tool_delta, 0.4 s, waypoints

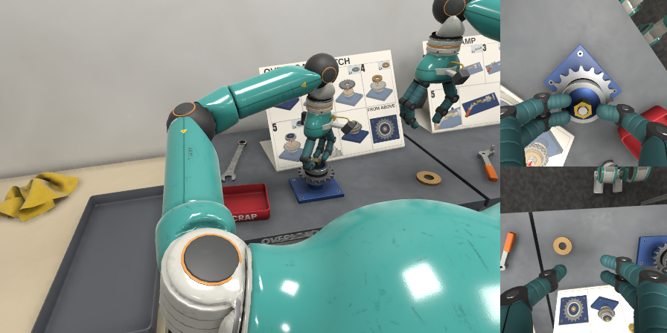R 378 323 662, 0 100 0, -99 0 -16, 43, tips 0 -31 145, 12 30 146, -12 30 146. L 138 435 669, 0 100 0, -60 0 -80, 28, tips 0 23 129, 12 -22 130, -12 -23 131. Base. Camera 515, -4 54 84, 100 7 0

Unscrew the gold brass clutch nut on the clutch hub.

R500500500500500500501t500500500i500500500m500500500 L501500499500500498493t500499500i500501500m500501500 B500500500
